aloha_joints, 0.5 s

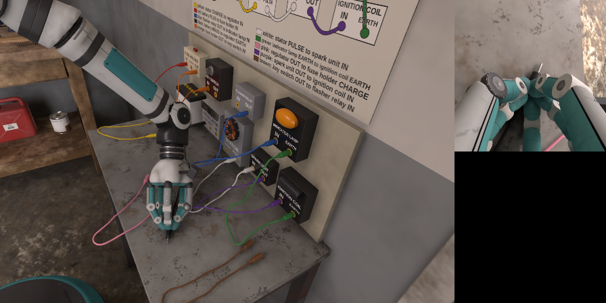R joints 22 38 101 136 -67 67, 446 -326 18, -47 -50 -73, -54 81 -21, 6, tips 0 -11 146, 9 -3 144, 7 9 146, -4 10 145, -9 -5 145. Torso joints 562. Base. Camera 217 -711 553, 59 55 -59, 71 -70 5
[0.381, 0.662, 1.770, 2.376, -1.167, 1.161, 0.04, 0.000, -0.011, 0.146, 0.009, -0.003, 0.144, 0.007, 0.009, 0.146, -0.004, 0.010, 0.145, -0.009, -0.005, 0.145, 0.562, 0.000, 0.000, 0.000]

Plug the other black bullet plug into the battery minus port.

[0.377, 0.636, 1.784, 2.380, -1.177, 1.154, 0.00, 0.000, -0.003, 0.142, 0.001, 0.000, 0.140, 0.000, 0.000, 0.140, -0.001, 0.001, 0.140, 0.001, 0.000, 0.139, 0.563, 0.000, 0.000, 0.000]
